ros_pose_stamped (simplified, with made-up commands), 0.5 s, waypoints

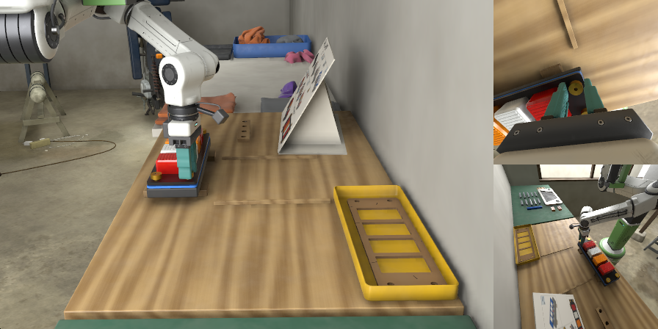R 552 218 76, 0 0 -100, 3 -100 0, 32. Base. Camera 937 -939 533, -20 92 -35, 98 20 -3
pose: {position: {x: 0.5523, y: 0.2179, z: 0.0764}, orientation: {x: 1.000, y: 0.016, z: 0.001, w: 0.001}}
gripper: {position: 0.0318}
base: {forward: 0.0000, left: 0.0000, turn_left: 0.000}

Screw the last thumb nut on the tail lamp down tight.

pose: {position: {x: 0.5517, y: 0.2177, z: 0.0760}, orientation: {x: 0.898, y: 0.439, z: 0.001, w: 0.001}}
base: {forward: 0.0001, left: -0.0001, turn_left: 0.000}
